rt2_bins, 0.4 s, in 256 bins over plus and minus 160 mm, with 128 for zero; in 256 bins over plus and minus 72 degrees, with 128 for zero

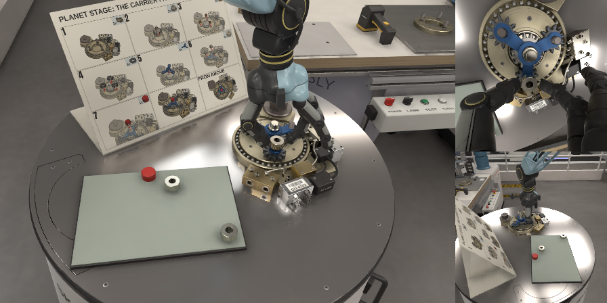R 697 496 80, 18 -1 -98, 98 -5 18, 32, tips 0 -30 175, 30 94 176, 0 25 178, -30 94 176. Base. Camera 508 -99 584, 10 73 -67, 99 -8 7

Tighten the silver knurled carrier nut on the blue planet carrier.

0 127 128 128 127 128 192 199 128 128 128 128 143 120 128 129 128 128 142 119 128 128 128
